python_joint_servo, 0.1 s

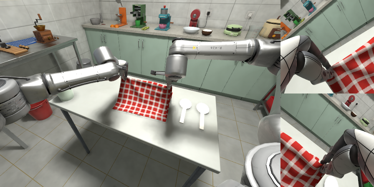R joints 77 83 -71 119 -129 88 -85, 586 -383 146, 15 -12 -98, 76 -63 19, 0, tips 16 37 136, 23 52 135, 7 48 68, -11 47 60. L joints 88 20 -78 78 55 -48 50, 755 -175 146, 15 -12 -98, -76 63 -19, 0, tips 17 -42 134, 18 -59 135, 7 -49 68, -11 -46 60. Torso joints 585. Head -21 39. Camera 135 -33 534, 72 -28 -63, -36 -93 0
right.servo_j([1.351, 1.456, -1.247, 2.082, -2.246, 1.538, -1.479])
right.gripper.move(0.000)
right.move_thumb(0.016, 0.037, 0.136)
right.move_index(0.023, 0.052, 0.135)
right.move_middle(0.007, 0.048, 0.068)
right.move_ring(-0.011, 0.047, 0.060)
left.servo_j([1.535, 0.358, -1.364, 1.356, 0.965, -0.832, 0.865])
left.gripper.move(0.000)
left.move_thumb(0.017, -0.042, 0.134)
left.move_index(0.018, -0.059, 0.135)
left.move_middle(0.007, -0.049, 0.068)
left.move_ring(-0.011, -0.046, 0.060)
torso.move(0.585)
head.move(-0.372, 0.681)

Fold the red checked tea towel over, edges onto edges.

right.servo_j([1.391, 1.472, -1.234, 2.071, -2.279, 1.558, -1.516])
right.move_thumb(0.019, 0.059, 0.129)
right.move_index(0.021, 0.038, 0.128)
left.servo_j([1.566, 0.356, -1.359, 1.328, 0.935, -0.779, 0.891])
left.move_thumb(0.018, -0.056, 0.129)
left.move_index(0.020, -0.044, 0.130)
torso.move(0.583)
